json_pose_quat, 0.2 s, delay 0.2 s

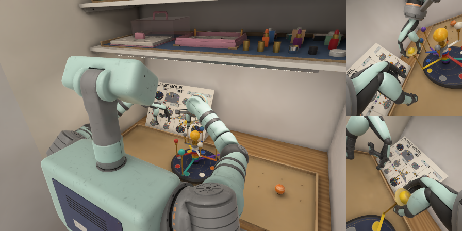R 582 122 181, -2 18 -98, 87 49 7, 27, tips 13 18 104, 20 61 105, 5 55 105. L 531 236 196, -9 -15 -98, -87 50 0, 32, tips 13 -9 105, 13 -69 105, 5 -36 63. Base. Camera -220 -345 737, 72 50 -48, 54 -84 -6
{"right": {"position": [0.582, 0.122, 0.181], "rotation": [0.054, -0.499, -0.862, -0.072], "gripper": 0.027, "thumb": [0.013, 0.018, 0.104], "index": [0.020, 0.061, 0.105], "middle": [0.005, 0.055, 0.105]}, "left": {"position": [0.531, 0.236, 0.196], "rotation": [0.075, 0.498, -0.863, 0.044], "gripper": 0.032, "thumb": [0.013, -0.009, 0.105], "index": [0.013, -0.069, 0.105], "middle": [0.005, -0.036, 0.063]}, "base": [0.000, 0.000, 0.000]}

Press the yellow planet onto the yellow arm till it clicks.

{"right": {"position": [0.581, 0.124, 0.180], "rotation": [0.064, -0.498, -0.862, -0.071], "gripper": 0.013, "thumb": [0.013, 0.026, 0.103], "index": [0.019, 0.057, 0.104], "middle": [0.005, 0.053, 0.104]}, "left": {"rotation": [0.074, 0.498, -0.863, 0.043], "index": [0.013, -0.070, 0.105]}}
